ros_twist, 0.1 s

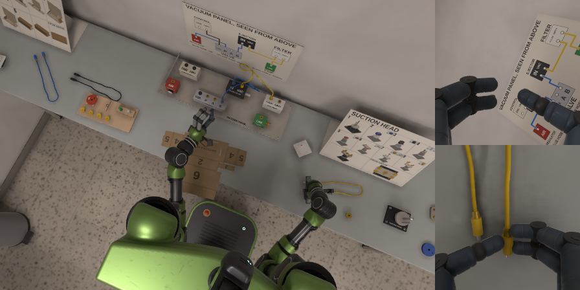R 435 -286 12, 6 -1 -100, -90 -42 -5, 6, tips 0 -12 127, 12 11 129, -12 11 130. L 534 249 324, 84 -16 51, 46 -29 -84, 23, tips 0 20 130, 12 -20 131, -12 -19 131. Base. Camera 170 72 1438, 21 8 -97, 38 -92 0

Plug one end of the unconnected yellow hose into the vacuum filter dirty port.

right_twist: {linear: {x: -0.015, y: 0.108, z: 0.085}, angular: {x: -0.46, y: -0.74, z: 0.71}}
right_gripper: {position: 0.000}
right_thumb: {thumb_x: 0.000, thumb_y: 0.000, thumb_z: 0.000}
right_index: {index_x: 0.000, index_y: 0.000, index_z: 0.000}
right_middle: {middle_x: 0.000, middle_y: 0.000, middle_z: 0.000}
left_twist: {linear: {x: 0.000, y: 0.000, z: 0.000}, angular: {x: 0.00, y: 0.00, z: 0.00}}
left_gripper: {position: 0.023}
left_thumb: {thumb_x: 0.000, thumb_y: 0.000, thumb_z: 0.000}
left_index: {index_x: 0.000, index_y: 0.000, index_z: 0.000}
left_middle: {middle_x: 0.000, middle_y: 0.000, middle_z: 0.000}
cmd_vel: {linear: {x: 0.000, y: 0.000}, angular: {z: 0.00}}
